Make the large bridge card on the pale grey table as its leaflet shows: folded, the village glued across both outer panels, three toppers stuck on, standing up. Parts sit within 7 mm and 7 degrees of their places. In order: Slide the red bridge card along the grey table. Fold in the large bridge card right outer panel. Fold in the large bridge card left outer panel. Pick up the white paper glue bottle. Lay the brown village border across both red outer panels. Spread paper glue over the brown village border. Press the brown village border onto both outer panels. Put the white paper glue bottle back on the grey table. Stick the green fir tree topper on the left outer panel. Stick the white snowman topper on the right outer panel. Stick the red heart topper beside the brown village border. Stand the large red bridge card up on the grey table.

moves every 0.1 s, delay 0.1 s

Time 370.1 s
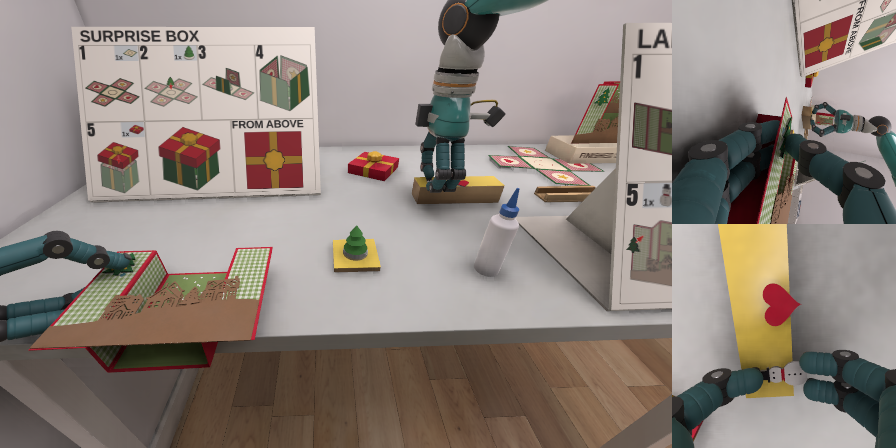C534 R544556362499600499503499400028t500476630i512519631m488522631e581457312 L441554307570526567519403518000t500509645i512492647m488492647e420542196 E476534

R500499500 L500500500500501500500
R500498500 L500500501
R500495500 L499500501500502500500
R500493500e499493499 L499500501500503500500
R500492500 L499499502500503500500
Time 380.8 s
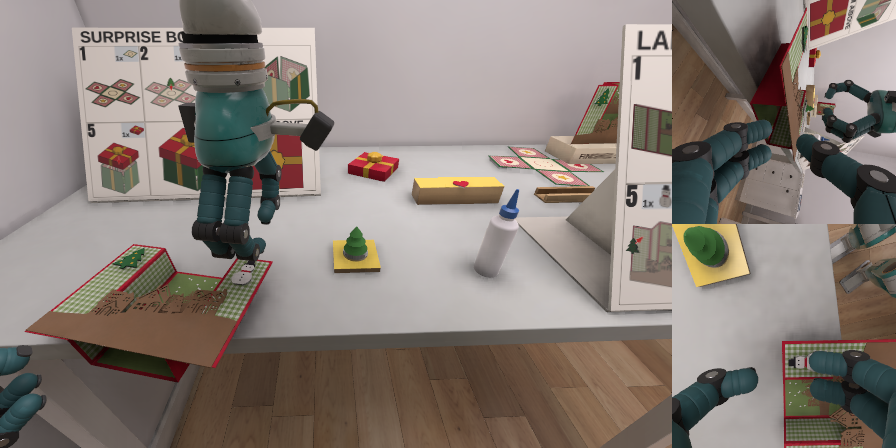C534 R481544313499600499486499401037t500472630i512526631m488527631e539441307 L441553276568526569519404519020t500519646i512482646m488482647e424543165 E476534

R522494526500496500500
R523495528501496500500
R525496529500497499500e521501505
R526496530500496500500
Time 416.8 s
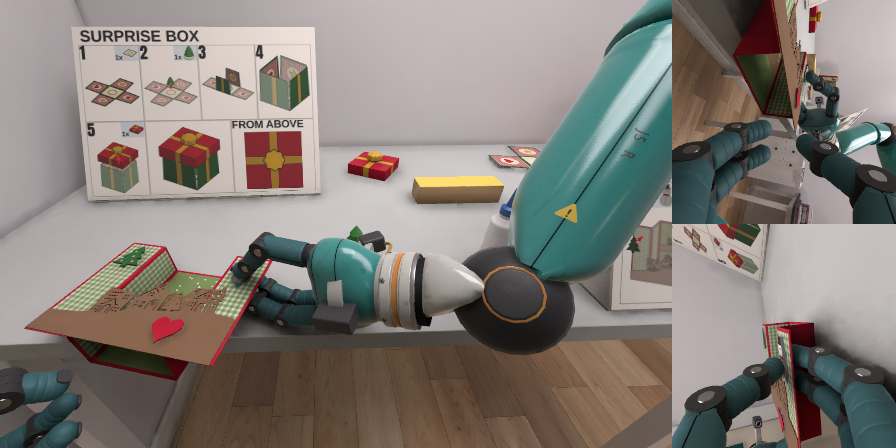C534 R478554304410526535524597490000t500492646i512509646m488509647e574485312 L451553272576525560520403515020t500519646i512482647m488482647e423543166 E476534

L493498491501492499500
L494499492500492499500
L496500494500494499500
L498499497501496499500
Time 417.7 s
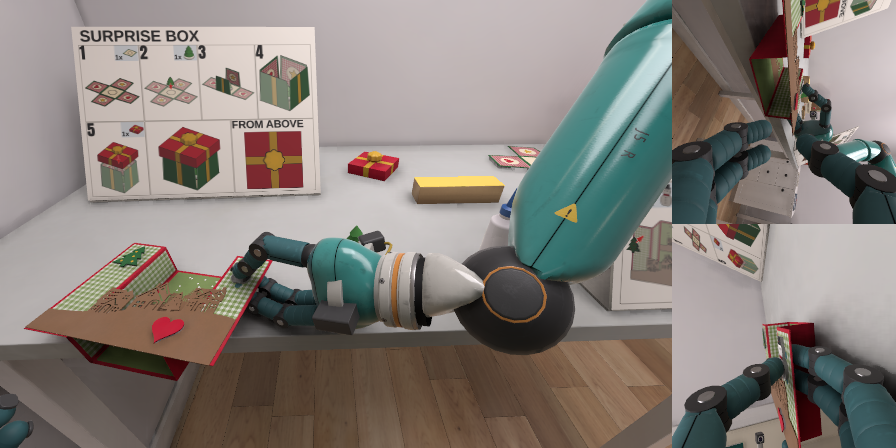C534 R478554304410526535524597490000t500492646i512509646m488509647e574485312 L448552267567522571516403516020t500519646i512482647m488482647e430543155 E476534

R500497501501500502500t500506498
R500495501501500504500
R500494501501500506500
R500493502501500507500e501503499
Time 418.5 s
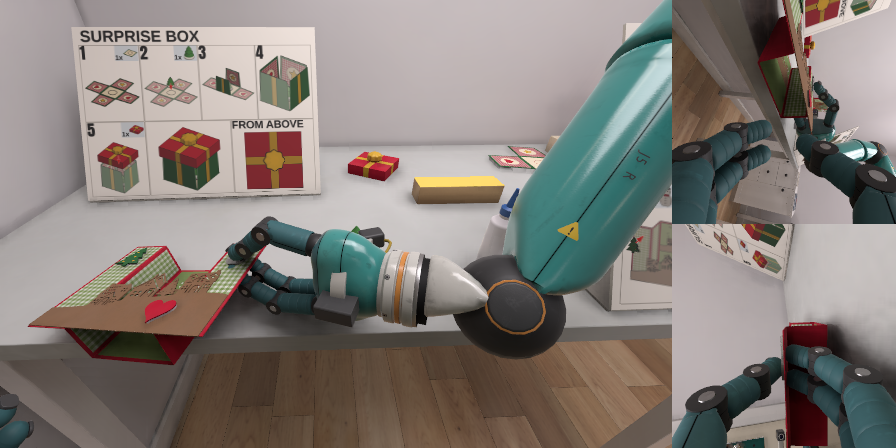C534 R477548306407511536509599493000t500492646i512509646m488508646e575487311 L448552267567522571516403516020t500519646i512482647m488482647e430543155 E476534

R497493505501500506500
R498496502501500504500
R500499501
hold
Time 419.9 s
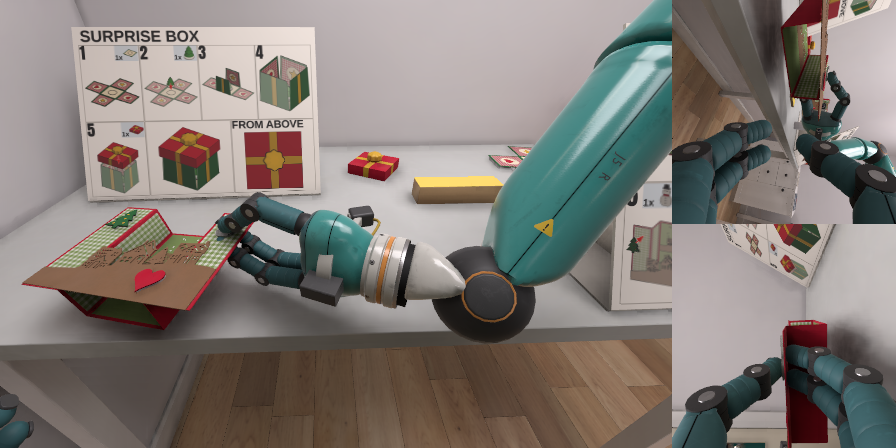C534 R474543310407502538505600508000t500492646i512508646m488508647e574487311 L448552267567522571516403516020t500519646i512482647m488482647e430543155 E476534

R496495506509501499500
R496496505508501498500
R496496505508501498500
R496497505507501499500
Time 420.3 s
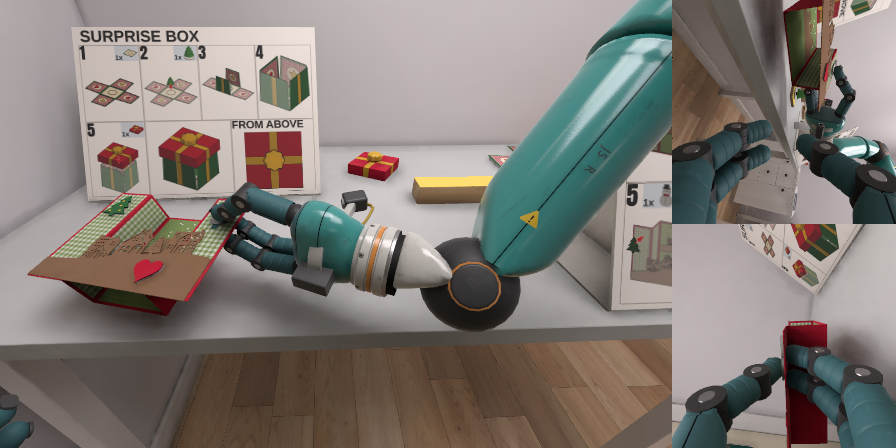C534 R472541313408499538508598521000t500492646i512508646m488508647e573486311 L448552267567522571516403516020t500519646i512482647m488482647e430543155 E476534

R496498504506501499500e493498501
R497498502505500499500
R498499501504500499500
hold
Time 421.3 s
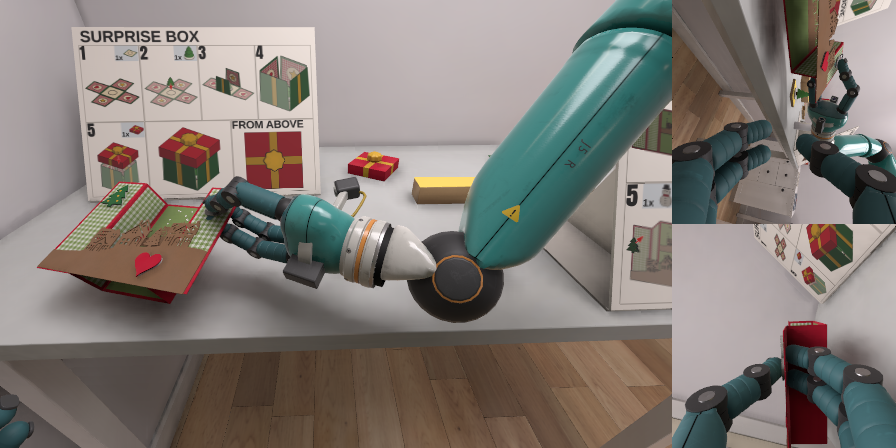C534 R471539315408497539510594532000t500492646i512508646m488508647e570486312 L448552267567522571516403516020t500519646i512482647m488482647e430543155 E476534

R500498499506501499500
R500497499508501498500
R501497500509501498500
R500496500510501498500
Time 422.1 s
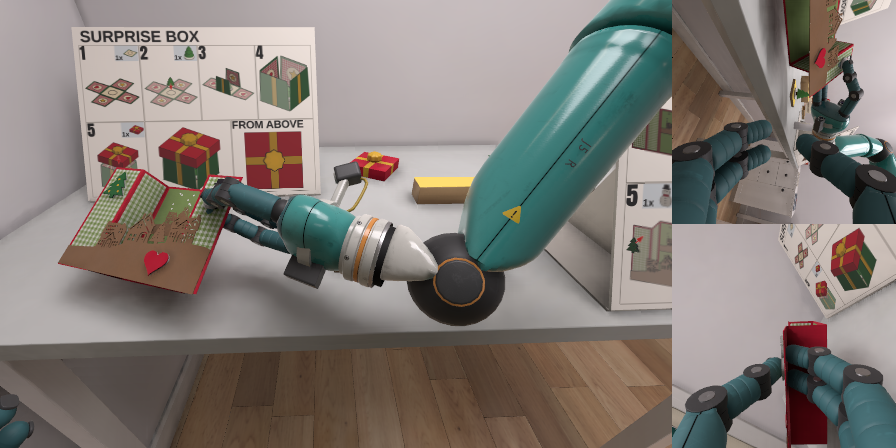C534 R471537314409493541518581555000t500492646i512508646m488508647e569485312 L448552267567522571516403516020t500519646i512482647m488482647e430543155 E476534

R499497500511502498500e494499501
R500498500511501497500
R500498500511501497500
R500499500511501498500 L500499500
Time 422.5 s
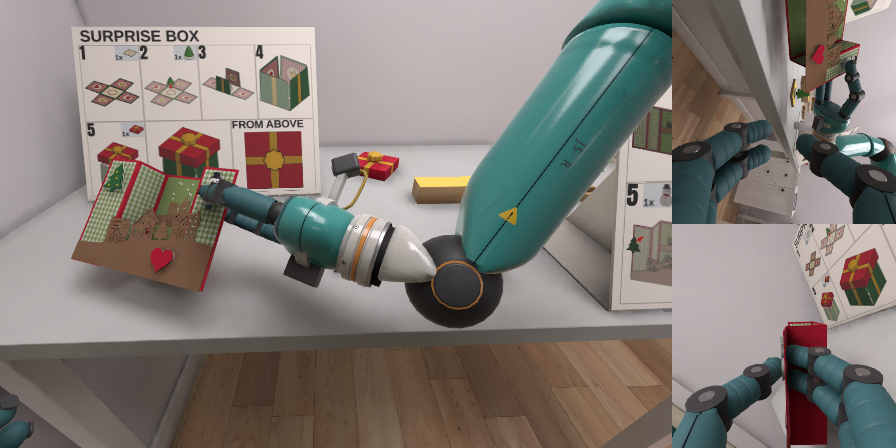C534 R471535314409490541523570567000t500492646i512508646m488508647e567484312 L448552267567522571516403516020t500519646i512482647m488482647e430543155 E476534

R500500500510501497500
R500500500510502497500
R500500500510502497500
R501501500511501497500
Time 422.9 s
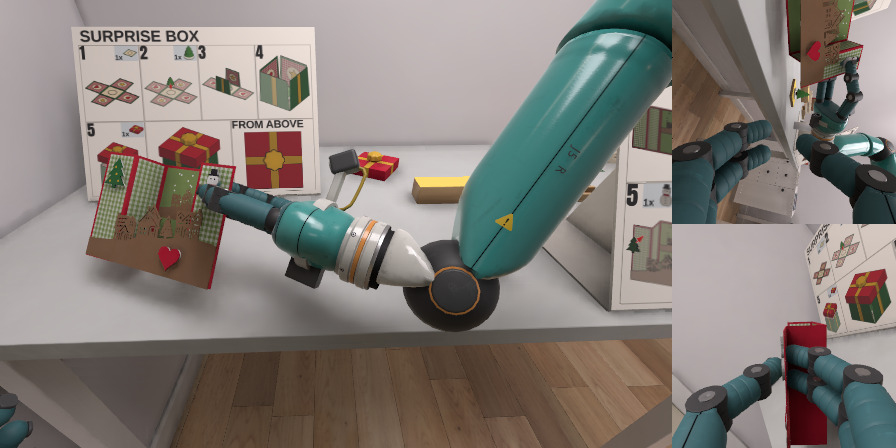C534 R471535314410487541526560576000t500492646i512508646m488508647e566485312 L448552267567522571516403516020t500519646i512482647m488482647e430543155 E476534

R500500500511501497500
R500500499510501496500
R500500499510501496500e494497500
R500500500511501497500
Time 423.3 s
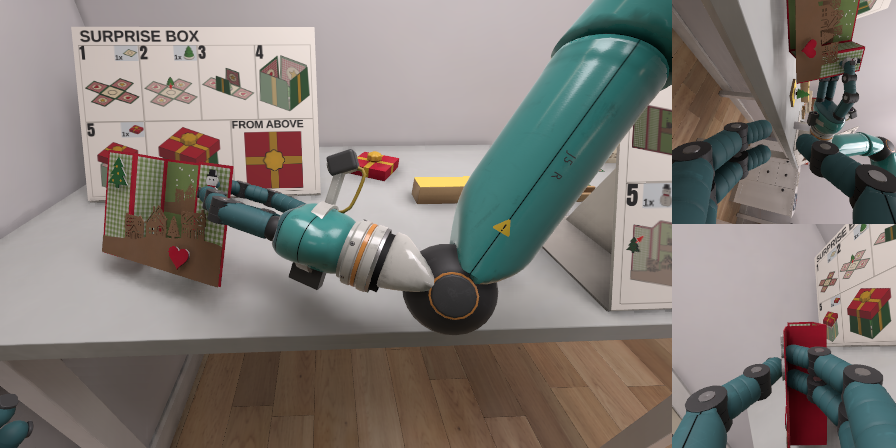C534 R471535314410486541531544584000t500492646i512508646m488508647e564485312 L448552267567522571516403516020t500519646i512482647m488482647e430543155 E476534

R500500500511501497500
R501501499510502496500
R500500499510502497500
R500501499510501497500e502504499
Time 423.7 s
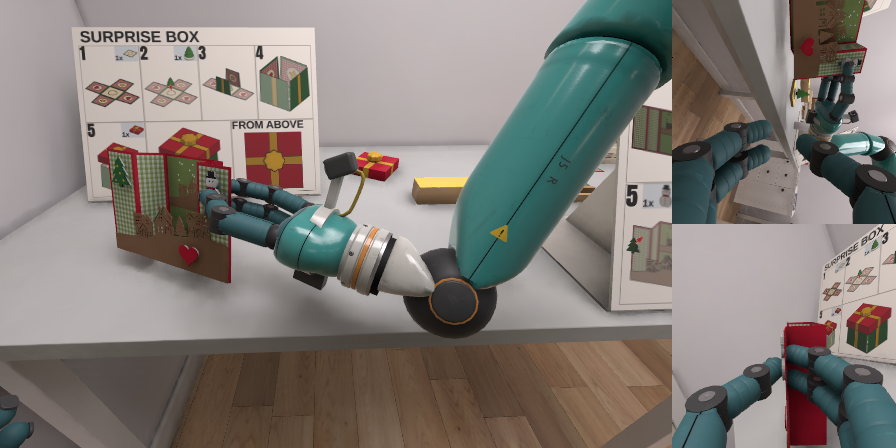C534 R471536314410484540535528589000t500492646i512508646m488508647e563485312 L448552267567522571516403516020t500519646i512482647m488482647e430543155 E476534

R500502499511501496500e507507499
R501501499510501496500
R501501499509501497500
R500500499509501498500
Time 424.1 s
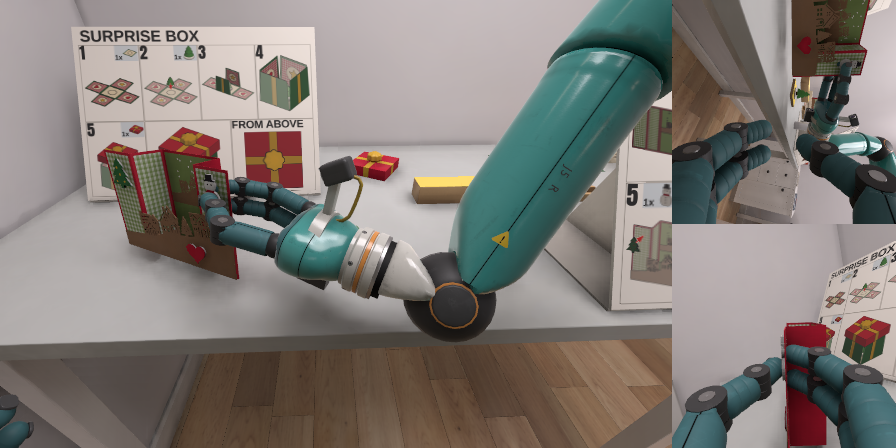C534 R471536314410483539537513592000t500492646i512508646m488508647e564487312 L448552267567522571516403516020t500519646i512482647m488482647e430543155 E476534

R500502499506501498500
R501502500504500499500
R500500500502500499500
R500500500
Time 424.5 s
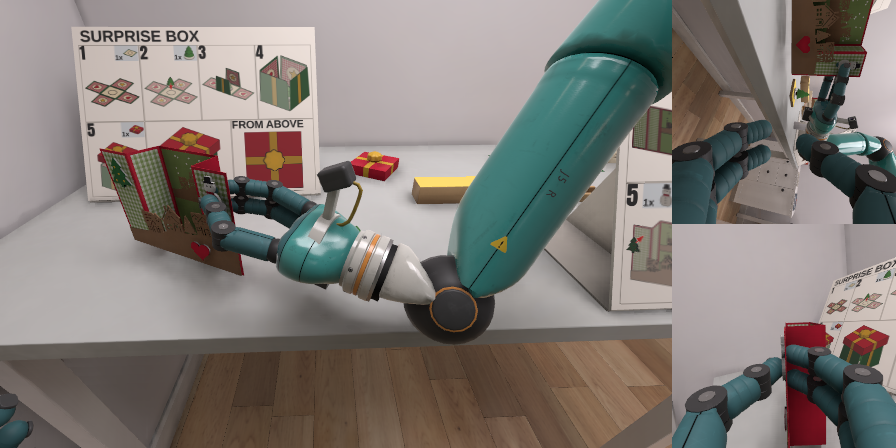C534 R471537313409482538538506592000t500492646i512508646m488508647e564487312 L448552267567522571516403516020t500519646i512482647m488482647e430543155 E476534

Rt500511495i500494498
hold
hold
hold
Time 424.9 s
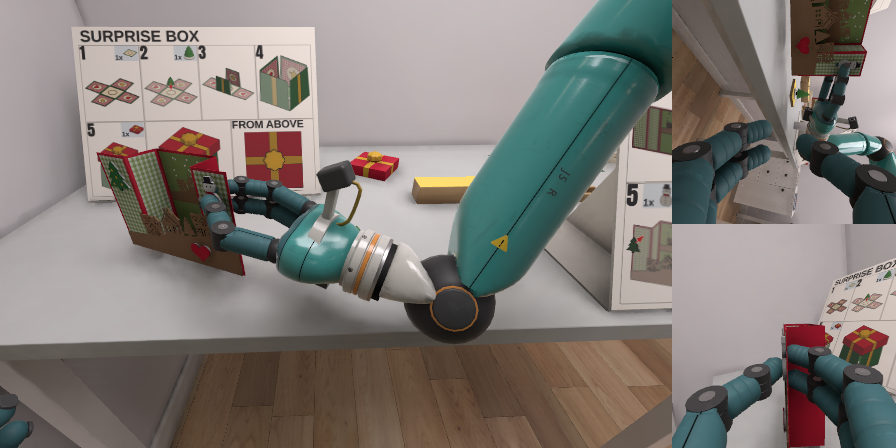C534 R471536313409482539538505592000t500492646i512509646m488508647e564487312 L448552267567522571516403516020t500519646i512482647m488482647e430543155 E476534

hold
R500501500501500500500
hold
R500502500501500500500
R500503500502500500500
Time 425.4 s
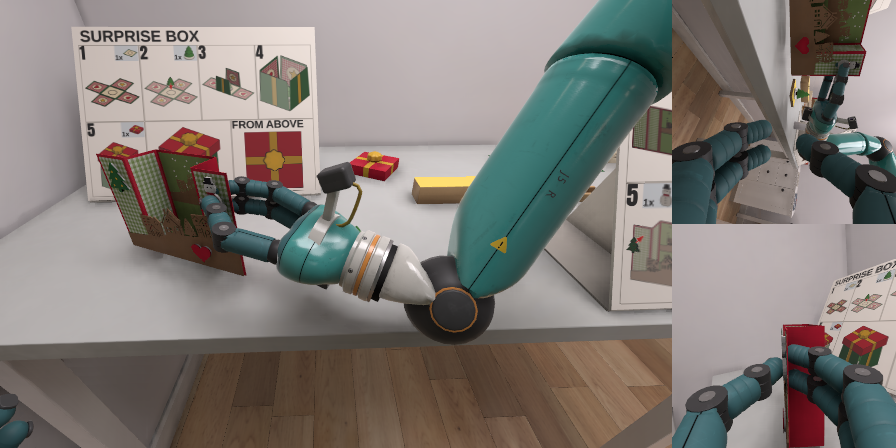C534 R471537313409482538538504592000t500492646i512509646m488508647e564487312 L448552267567522571516403516020t500519646i512482647m488482647e430543155 E476534

R500504499502500500500
R500504499502500500500
R500505500502500500500
R500505500503500500500
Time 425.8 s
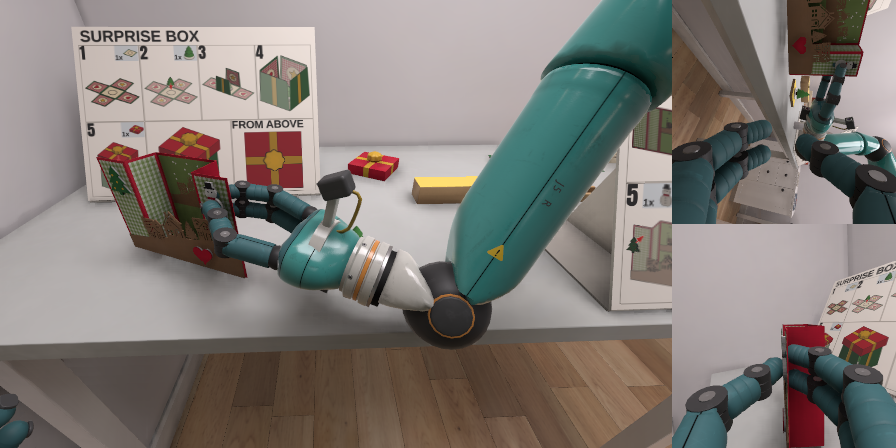C534 R471538313409481538538502592000t500492646i512509646m488508647e563489311 L448552267567522571516403516020t500519646i512482647m488482647e430543155 E476534

R500504500
R500503501502500499500
R500502501
R500501500501500500500
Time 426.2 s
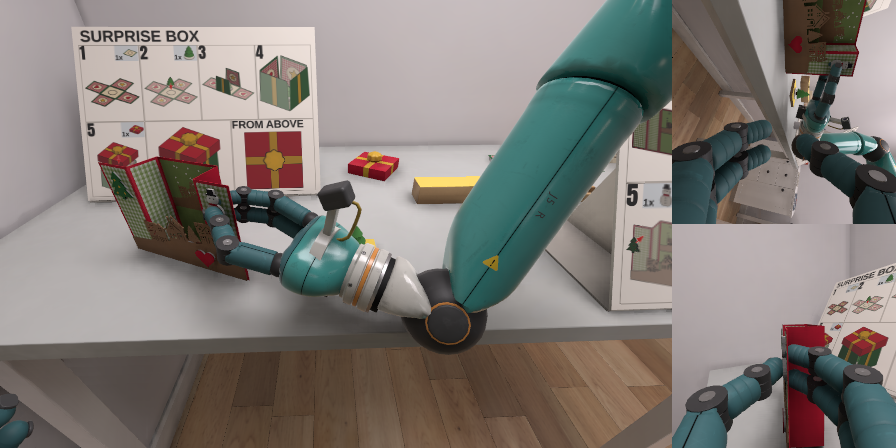C534 R471540313409480537538498592000t500492646i512509646m488508647e563490311 L448552267567522571516403516020t500519646i512482647m488482647e430543155 E476534

hold
hold
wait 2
R500501500
R500502500
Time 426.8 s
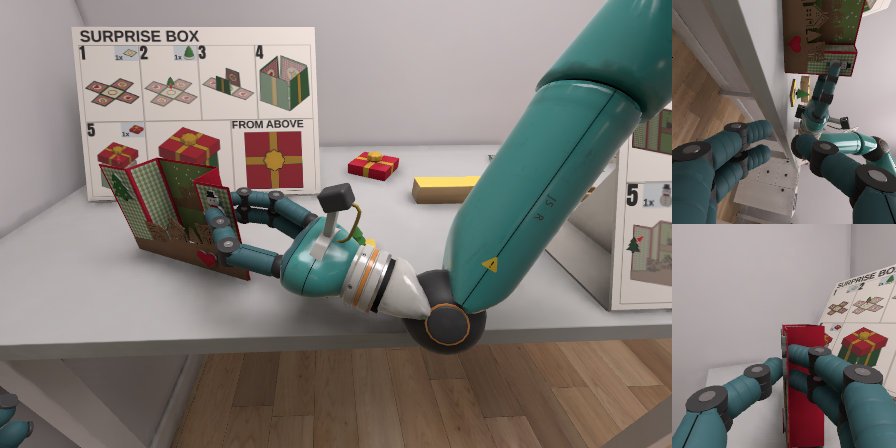C534 R471540313409480537538498592000t500492646i512509646m488508647e563491311 L448552267567522571516403516020t500519646i512482647m488482647e430543155 E476534

R500502500
R500502500
hold
hold
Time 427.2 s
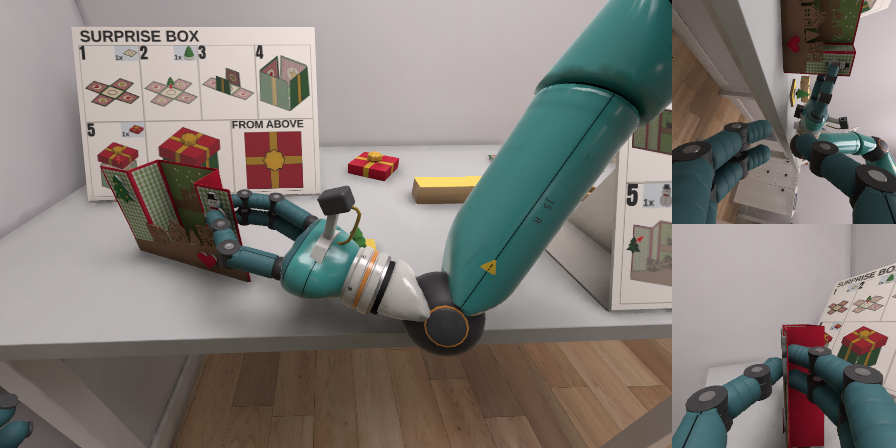C534 R471541313409480537538498592000t500492646i512509646m488508647e563491310 L448552267567522571516403516020t500519646i512482647m488482647e430543155 E476534

Rt500508496i500494497m500495498
Rt500503499i500498500m500498500
Rt500499500i500501500m500501500
R500500500t500498500i500502500m500502500
Rt500497500i500503500m500503500
Rt500496500i500504500m500504500
Rt500487500i500512500m500512500
Rt500485500i500514500m500514500
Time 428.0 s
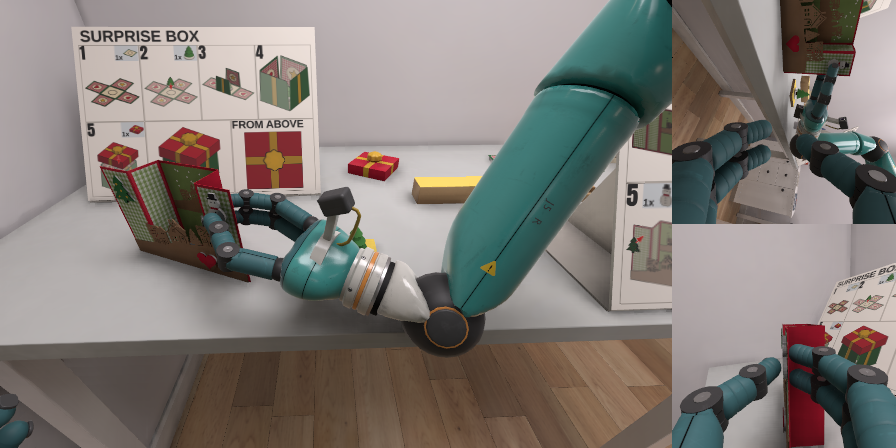C534 R471541313409480537538498592011t500486646i512514647m488513647e563491310 L448552267567522571516403516020t500519646i512482647m488482647e430543155 E476534

Ri500511500
hold
hold
hold
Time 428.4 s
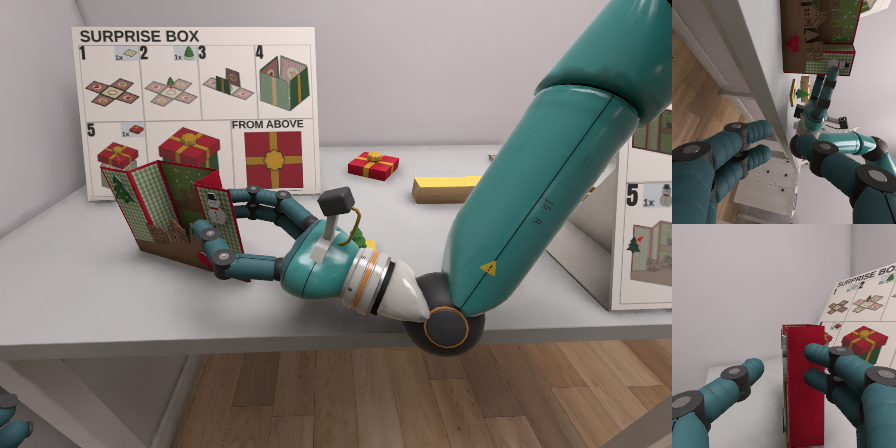C534 R471541313409480537538498592034t500474646i512525647m488525647e563491310 L448552267567522571516403516020t500519646i512482647m488482647e430543155 E476534

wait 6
R502500499
R505499498
R509498497
R511497496e513500500
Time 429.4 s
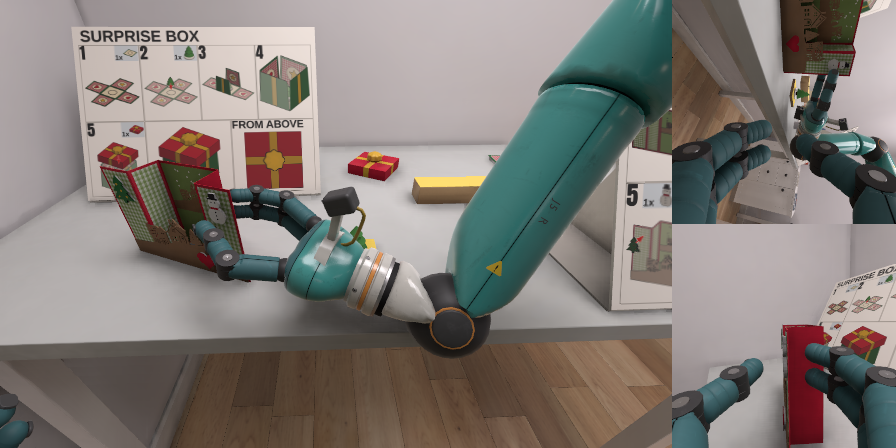C534 R473541312409480537538498592034t500474646i512525647m488525647e564491311 L448552267567522571516403516020t500519646i512482647m488482647e430543155 E476534

R513496496e519501499
R514495495
R514494495
R513493494
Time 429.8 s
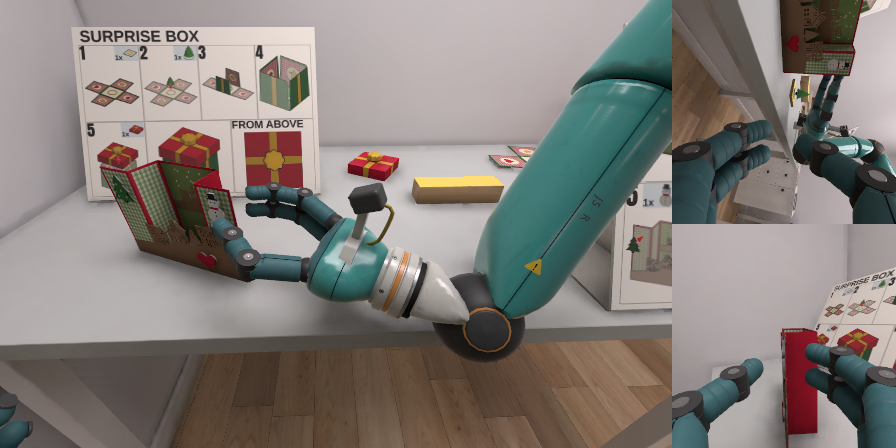C534 R478539311409480537538498592034t500474646i512525647m488525647e570491310 L448552267567522571516403516020t500519646i512482647m488482647e430543155 E476534

R512492493
R512491494
R512490494
R512489493e517495498
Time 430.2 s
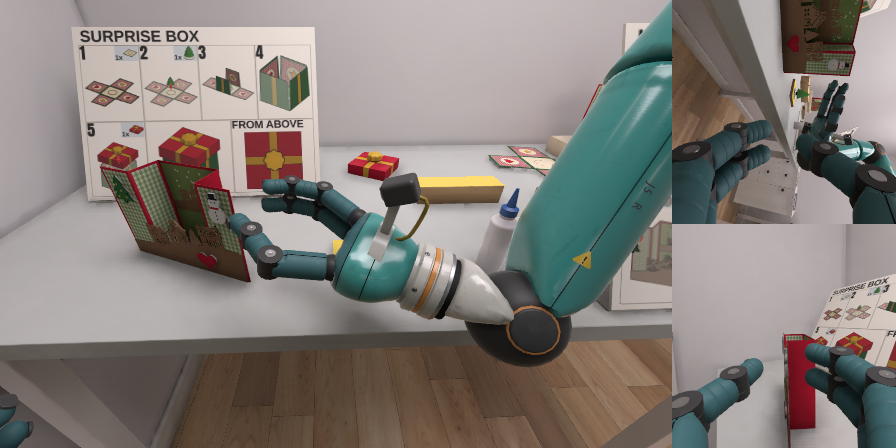C534 R485535308409480537538498592034t500474646i512525647m488525647e576487311 L448552267567522571516403516020t500519646i512482647m488482647e430543155 E476534

R512490492e522499496
R512491492
R512493492
R512492492
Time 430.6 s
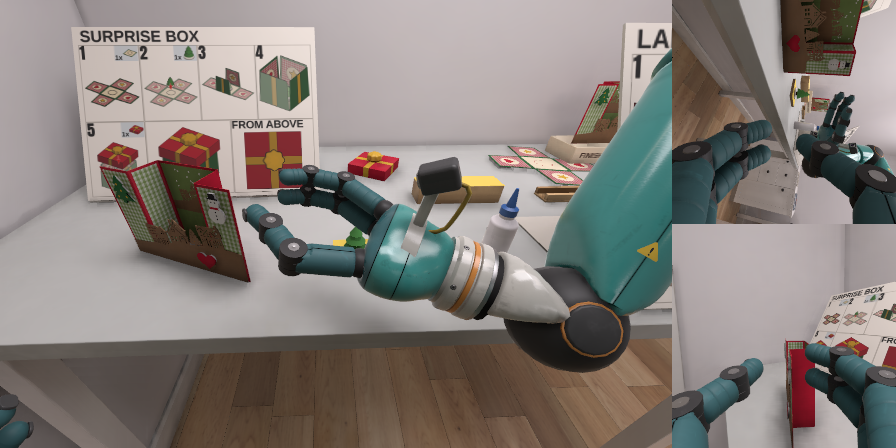C534 R489531305409480537538498592034t500474646i512525647m488525647e582487309 L448552267567522571516403516020t500519646i512482647m488482647e430543155 E476534

R512494491
R513494490
R513495490e515500495
R512495490e519502493
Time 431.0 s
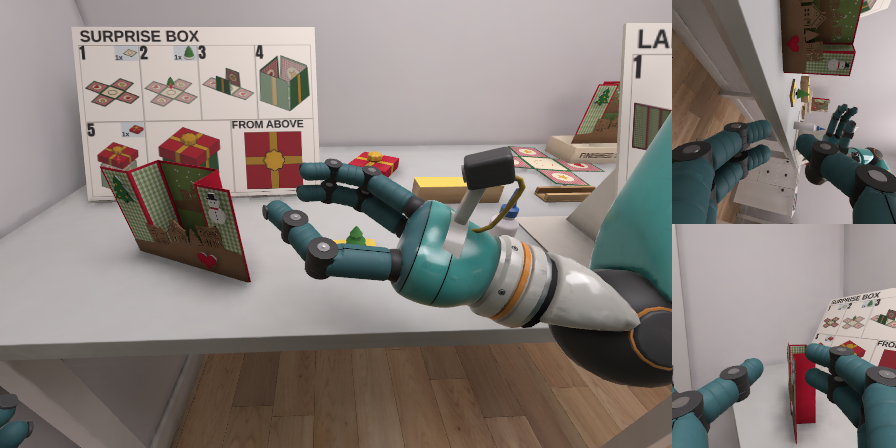C534 R495528300409480537538498592034t500474646i512525647m488525647e589485308 L448552267567522571516403516020t500519646i512482647m488482647e430543155 E476534

R510495491
R509495492
R507497494
R505499496
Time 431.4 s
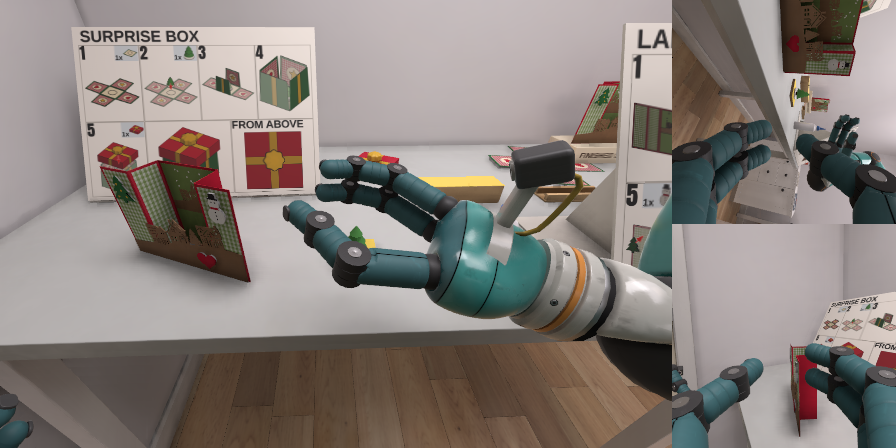C534 R499526297409480537538498592034t500474646i512525647m488525647e594485306 L448552267567522571516403516020t500519646i512482647m488482647e430543155 E476534

R503500498
hold
R500500500
hold
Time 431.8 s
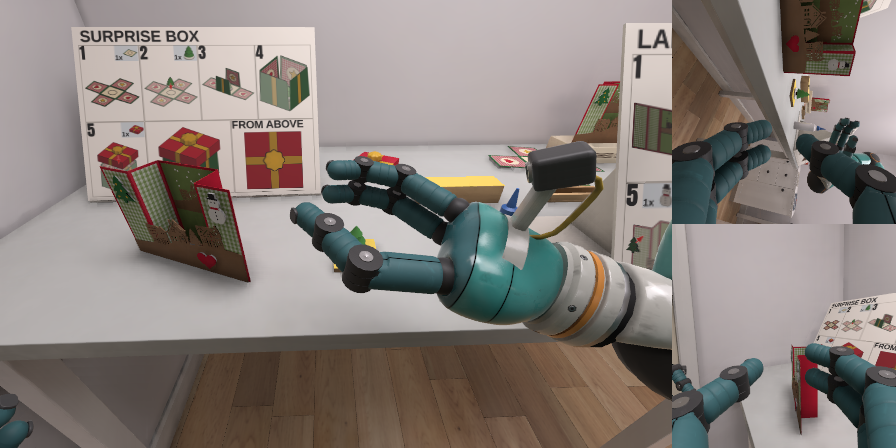C534 R500526296409480537538498592034t500474646i512525647m488525647e595485306 L448552267567522571516403516020t500519646i512482647m488482647e430543155 E476534

hold
hold
hold
hold
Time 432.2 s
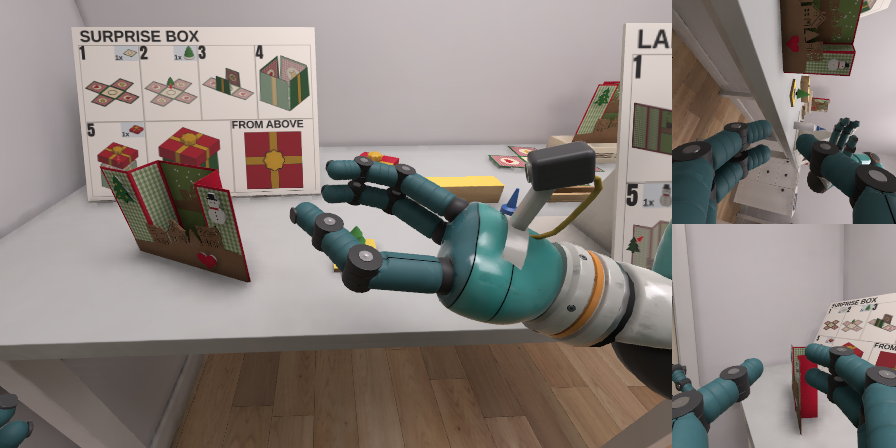C534 R500526296409480537538498592034t500474646i512525647m488525647e595485306 L448552267567522571516403516020t500519646i512482647m488482647e430543155 E476534

hold
hold
hold
hold
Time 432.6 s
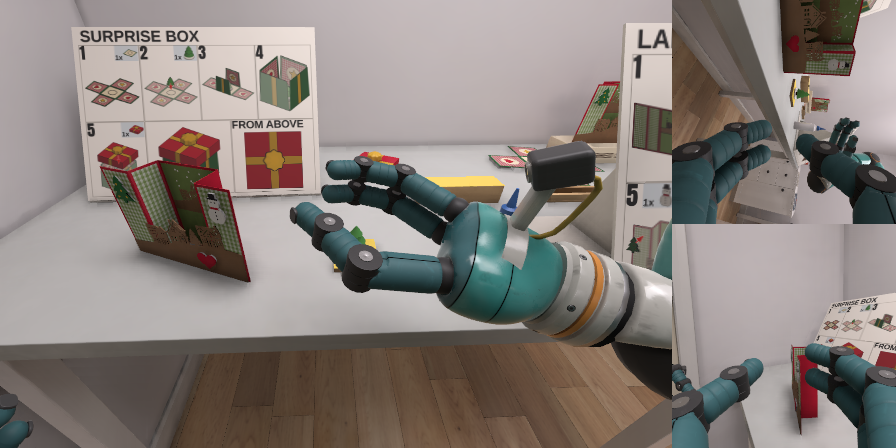C534 R500526296409480537538498592034t500474646i512525647m488525647e595485306 L448552267567522571516403516020t500519646i512482647m488482647e430543155 E476534

done
